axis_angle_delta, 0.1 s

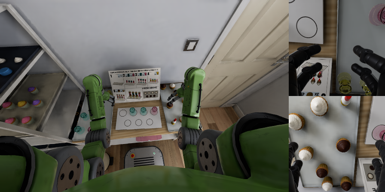R 432 -293 191, 0 0 -100, 0 100 0, 126, tips 18 -74 147, 18 74 147, -18 74 147, -18 -74 147. L 488 242 136, 0 -2 -100, 0 100 -2, 54, tips 18 35 147, 18 -35 146, -18 -35 147, -18 35 146. Base. Camera 102 -7 795, 54 -5 -84, -9 -100 0

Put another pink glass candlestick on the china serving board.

right position: 0.0 0.0 0.0
left position: 2.2 4.6 0.7; rotation: 0.99 0.10 0.05 1.0; thumb: 0.0 0.0 0.0; index: 0.0 0.0 0.1; middle: 0.0 0.0 0.0; ring: 0.0 0.0 0.0
base: 0.0 0.0 0.0
